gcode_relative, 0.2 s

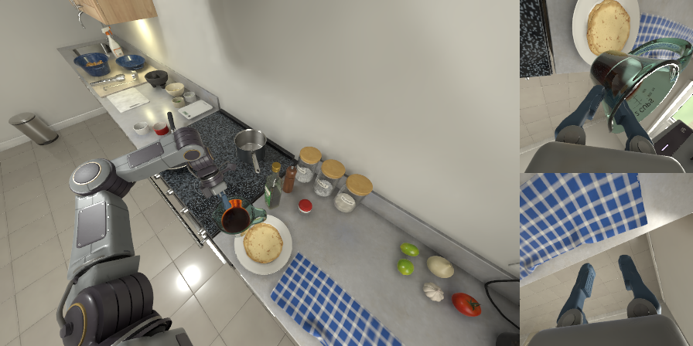R 295 -407 1096, 0 0 -100, -18 -98 0, 33. L 327 330 1149, -4 -52 -86, -7 -85 52, 6. Base. Head 45 52. Camera 213 53 1674, 43 44 -79, 71 -71 0

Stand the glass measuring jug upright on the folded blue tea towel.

T2 G91 G1 X0.0 Y0.0 Z0.0 A0.0 B0.0 C0.0 S0.5
M100 (base) 0.2 -21.6 0.0
